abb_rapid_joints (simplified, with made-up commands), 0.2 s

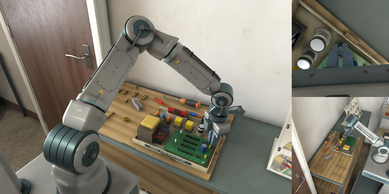R joints -8 55 -54 105 57 52 149, 499 -252 42, 0 0 -100, -67 -74 0, 8. Torso joints 554. Base. Camera -158 -390 702, 67 47 -57, 56 -83 -2
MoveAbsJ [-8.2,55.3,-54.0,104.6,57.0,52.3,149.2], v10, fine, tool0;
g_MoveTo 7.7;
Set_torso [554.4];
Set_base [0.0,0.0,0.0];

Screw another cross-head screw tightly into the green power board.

MoveAbsJ [-8.2,55.2,-53.9,104.6,56.9,52.3,148.8], v10, fine, tool0;
g_MoveTo 21.7;
Set_base [0.0,-0.1,0.0];
